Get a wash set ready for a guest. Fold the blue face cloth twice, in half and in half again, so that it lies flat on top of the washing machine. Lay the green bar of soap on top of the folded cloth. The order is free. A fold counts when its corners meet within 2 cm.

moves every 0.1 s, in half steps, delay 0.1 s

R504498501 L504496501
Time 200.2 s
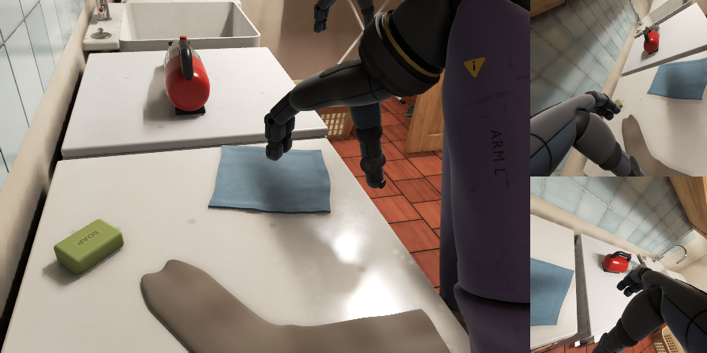C534 R541554454501600500415501552083t517489604i526592607m507592607e603525505 L519553340500600500585500448083t517511604i526408607m507408607e554572292

R504496501 L504498501
R504492500
R504488500e501494498 Le505498498
R504486500e503488497
R504482500e505484498 Le510496497
R504480501e504484495 L502500501
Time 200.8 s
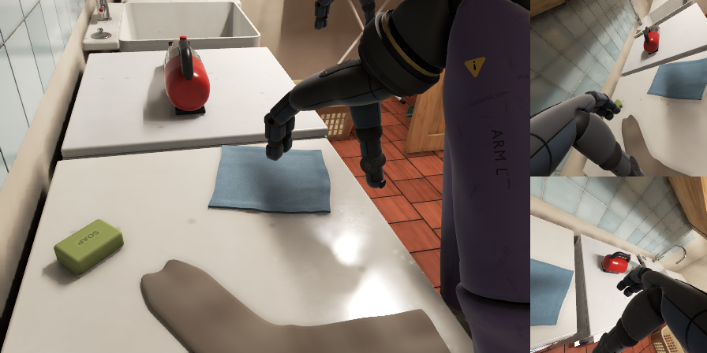C534 R542552454501600500415501552083t517489604i526592607m507592607e603523504 L519553340500600500585500448083t517511604i526408607m507408607e555572291

R502474501e506480496 Le513494494
R502472501e507478494 Le517492494
R504468500e508472495 L504496501e517488494
R504468500e508470495 Le519490494
R504464501e509468493 Le521488495
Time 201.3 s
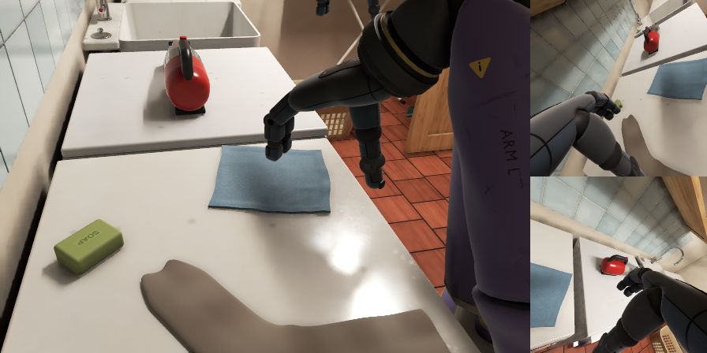C534 R542545454501600500414501552083t517489604i526592607m507592607e606515503 L519553340500600500585500448083t517511604i526408607m507408607e560570290

R504460501e509464493 Le522488493
R504458501e509464493 L504498501e524486494
R502458501e510462491 Le526486495
R503456499e510458491 Le526484495
R504454501e510458491 Le526484495
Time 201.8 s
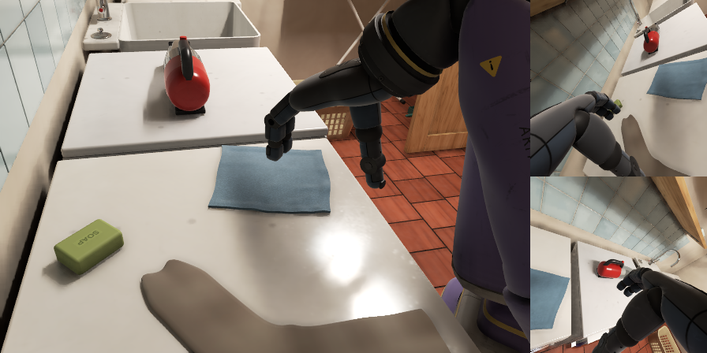C534 R542535454501600500415501552083t517489604i526592607m507592607e608506501 L519553341500600500585500448083t517511604i526408607m507408607e565567289

R504452501e510460491 L504498501e525484497
R504452501e508460490 Le525484497
R502452501e508458490 L504496501e525482497
R502452501e508458490 Le525482497
R504452501e508458490 Le524482498
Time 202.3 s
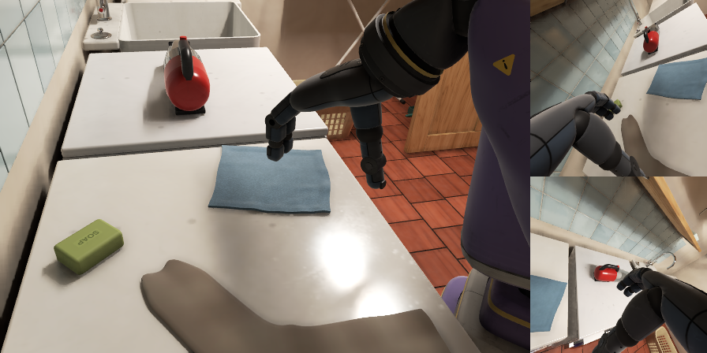C534 R542523454501600500415501552083t517489604i526592607m507592607e611494498 L519553341500600500585500448083t517511604i526408607m507408607e572563288

R504454501e507460492 Le524480498
R504456501e507460492 L504496501e526478499
R502456501e507460492 Le526478499
R502456501e505460491 Le526478499
R504458501e505460493 L504496501e526476499
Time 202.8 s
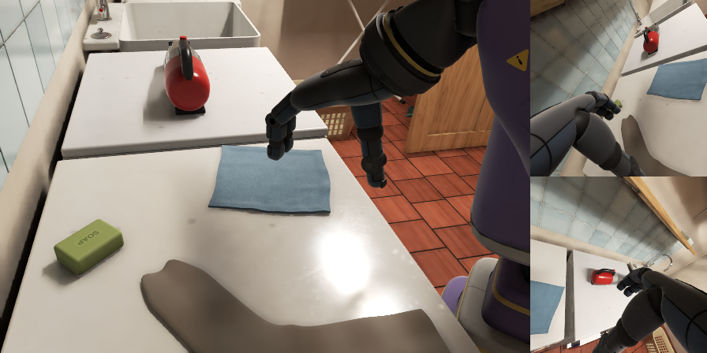C534 R542510454501600500415501552083t517489604i526592607m507592607e614481496 L519553340500600500585500448083t517511604i526408607m507408607e580556287

R504460501e506460496 Le525474501
R504462501e506460496 Le525474501
R504466501e504464495 Le523476500
R502468501e504470495 L504496501e517480500
R502470501e502474494 Le515484501
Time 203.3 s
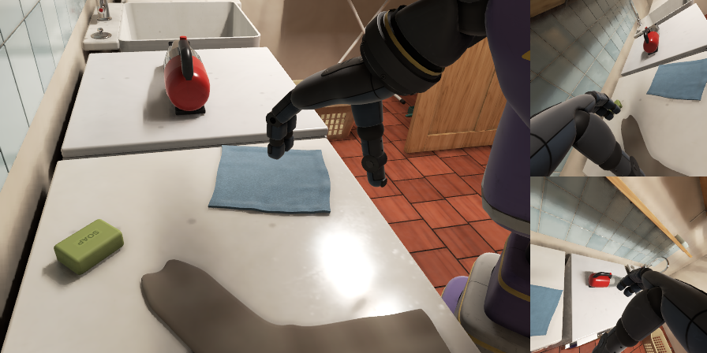C534 R542501454501600500415501552083t517489604i526592607m507592607e615470495 L519553340500600500585500448083t517511604i526408607m507408607e586550288

R504474501e501478496 Le513486500
R504476501e501480496 L504494500
R504480501e501484496
R504484501e501486496
R504488501
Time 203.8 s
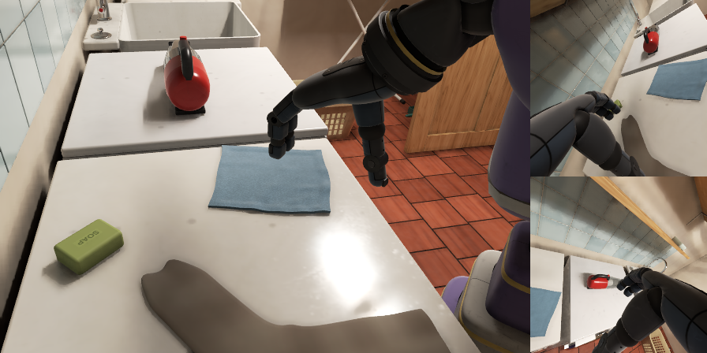C534 R541496454501600500415501552083t517489604i526592607m507592607e616466494 L519553340500600500585500448083t517511604i526408607m507408607e589547288

R504490501
hold
hold
hold
E496504
E480523
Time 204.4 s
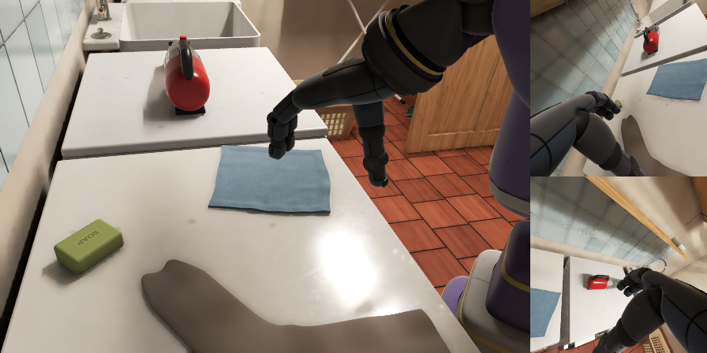C534 R541494454501600500415501552083t517489604i526592607m507592607e616465494 L519553340500600500585500448083t517511604i526408607m507408607e589547288

E455551
E436574
R504498501 E433577
E451557
hold
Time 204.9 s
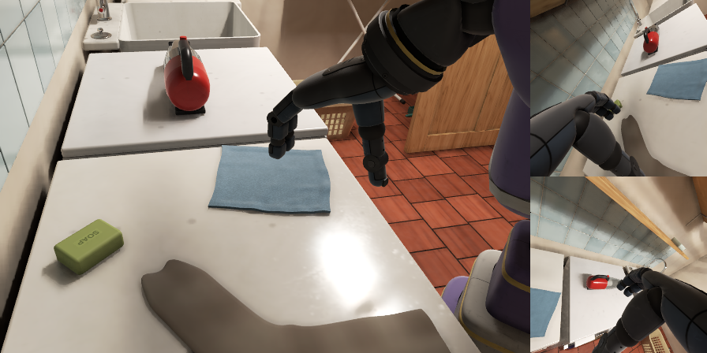C534 R541494454501600500415501552083t517489604i526592607m507592607e616465494 L519553340500600500585500448083t517511604i526408607m507408607e589547288

hold
hold
hold
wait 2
L495504528500496500500t500497501i500503500m500503500
L489514556500492500500t500489501i500512500m500512500
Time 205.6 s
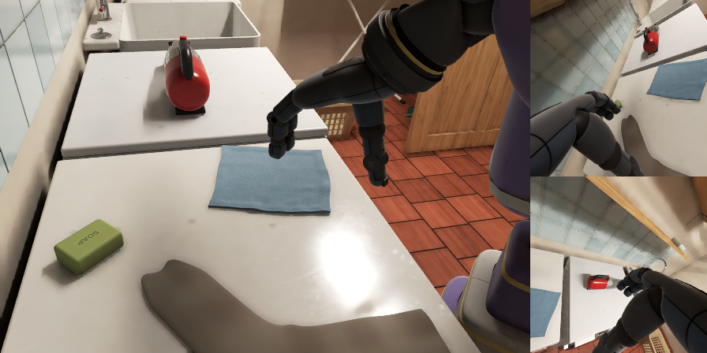C534 R541494454501600500415501552083t517489604i526592607m507592607e616465494 L519553341500600500586500448083t517511604i526408607m507408607e588546288

L487522575500488500500t500489501i500512500m500512500e452478506
L488526584500486500500t500487500i500511500m500511500e442466505
L492530586500486500500t500489500i500512500m500512500e433470515
L496534586502486498500t500488500i500512500m500512500
L500536586502486498500t500493500i500510500m500510500e444524553
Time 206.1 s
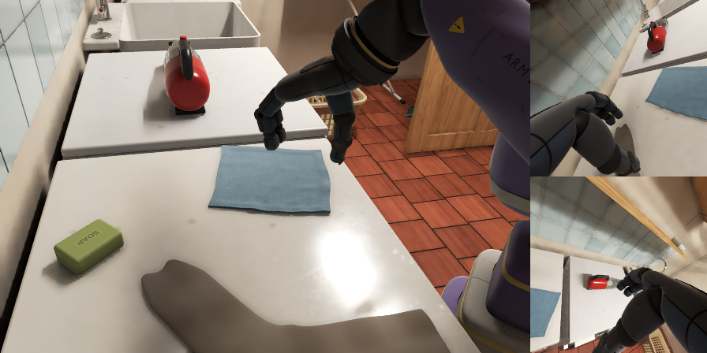C534 R541494455501600500415501552083t517489604i526592607m507592607e616464494 L515560359501600499590499457056t517495606i526424607m507424607e576540290

L506542592500486500500t500495500e456560582
L513550603500484500500m500501500e467578603
L523556607500482498500t501488498i500508498m500504499
L531560606500482498500t500497499i500503499m500502499
L540564600500482500500t500501500i500499500m500499500
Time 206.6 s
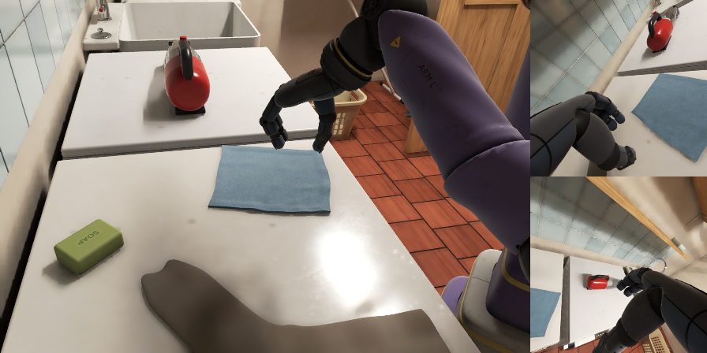C534 R541494455501600500415501552083t517489604i526592607m507592607e616464494 L517573384503600499596497472035t517485605i526434606m507434606e565555312

L546568594500480500500
L552570590500480498500
L556570585500482498500
L555562573502484498500
L546550554500486500500
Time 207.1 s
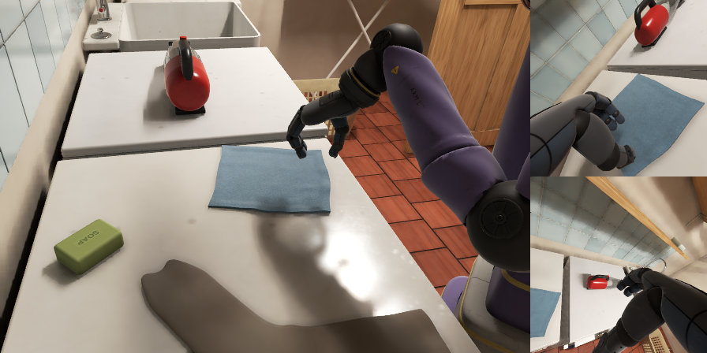C534 R541494455501600500415501552083t517489604i526592607m507592607e616464494 L528593409504600499599496489036t517485605i526434606m507434606e571569337

L531530531500492500500
L513510513
L504500502
hold
hold
